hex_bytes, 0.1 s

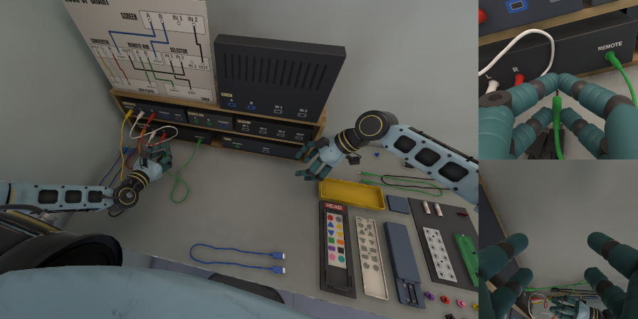R 199 506 335, -49 87 8, -16 0 -99, 50, tips 18 -33 131, 19 33 131, -19 33 131, -19 -33 131. L -264 552 429, 26 25 93, 92 22 -32, 0, tips 19 5 130, 19 -6 130, -19 -11 132, -19 9 131. Base. Head 17 54. Camera 1422, 0 81 58, 100 0 0

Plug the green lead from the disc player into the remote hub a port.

8008008008008008008CE80080080080080080080080080080080080087B84080580D7F97DEFFE800800800800800800800800800800800800800800800800800
